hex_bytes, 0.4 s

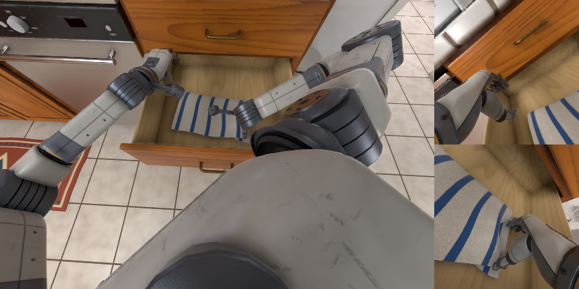R 118 530 301, 14 99 -8, 27 4 96, 92, tips 14 -7 125, 20 100 125, 4 100 125, -13 100 122, -28 99 105. L -140 391 412, 12 87 47, -14 48 -86, 55, tips 15 -12 124, 21 -82 126, 4 -81 125, -12 -82 121, -28 -84 109. Camera 1087, 0 93 38, 100 0 0

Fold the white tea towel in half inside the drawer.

7FB7FD7D58AC80E7E80808008008008008008008008008008008008008008008008008008008008008006E8800800800800800800800800800800800800800800800
